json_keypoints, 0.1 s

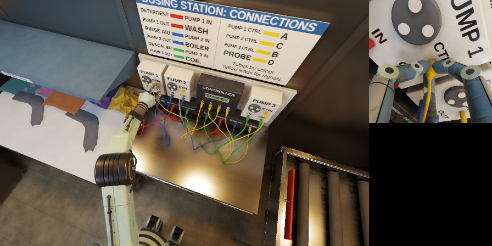R 740 276 1149, 99 5 -10, 10 -84 53, 5, tips 0 -10 144, 8 7 144, -10 4 145. Base. Camera 199 -141 1909, 44 20 -88, 38 -93 -2
{"arm": {"points": [620.3, 270.0, 1161.8, 738.3, 286.3, 1142.7, 740.7, 265.1, 1156.1], "thumb": [0.0, -10.0, 143.9], "index": [8.3, 6.8, 143.9], "middle": [-10.4, 3.7, 144.6]}, "base": [0.0, 0.0, 0.000]}

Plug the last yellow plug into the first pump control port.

{"arm": {"points": [629.7, 271.2, 1161.7, 746.4, 298.4, 1136.0, 751.3, 256.0, 1162.8], "thumb": [0.0, 16.3, 125.5], "index": [-23.2, -13.4, 113.7], "middle": [23.5, -14.0, 113.0]}}
